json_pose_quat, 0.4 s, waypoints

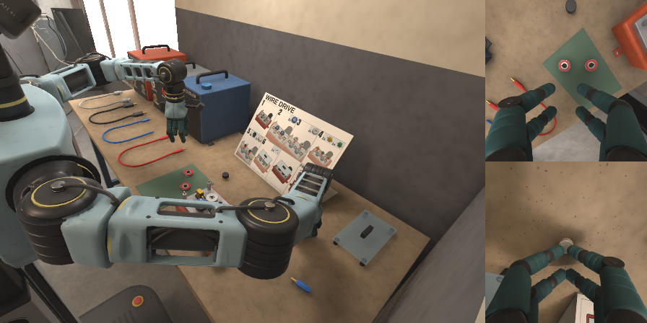R 582 -320 845, 8 3 -100, -29 96 0, 3, tips 19 -10 129, 19 9 129, -19 6 128, -19 -7 128. L 438 150 1002, 0 0 -100, -64 -77 0, 28, tips 19 22 131, 19 -22 131, -19 -21 131, -19 22 131. Base. Camera 92 -562 1456, 55 60 -58, 76 -65 6
{"right": {"position": [0.582, -0.320, 0.845], "rotation": [0.043, -0.147, 0.988, 0.007], "gripper": 0.003, "thumb": [0.019, -0.010, 0.129], "index": [0.019, 0.009, 0.129], "middle": [-0.019, 0.006, 0.128], "ring": [-0.019, -0.007, 0.128]}, "left": {"position": [0.438, 0.150, 1.002], "rotation": [0.002, -0.940, 0.341, -0.001], "gripper": 0.028, "thumb": [0.019, 0.022, 0.131], "index": [0.019, -0.022, 0.131], "middle": [-0.019, -0.021, 0.131], "ring": [-0.019, 0.022, 0.131]}, "base": [0.000, 0.000, 0.000]}

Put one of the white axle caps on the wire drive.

{"right": {"position": [0.583, -0.321, 0.860], "rotation": [0.043, -0.149, 0.988, 0.008], "gripper": 0.000, "thumb": [0.019, -0.005, 0.127], "index": [0.019, 0.000, 0.125], "middle": [-0.019, 0.000, 0.125], "ring": [-0.019, -0.001, 0.125]}, "left": {"position": [0.439, 0.150, 1.001], "gripper": 0.027, "index": [0.019, -0.023, 0.131], "middle": [-0.019, -0.021, 0.130], "ring": [-0.019, 0.021, 0.131]}}
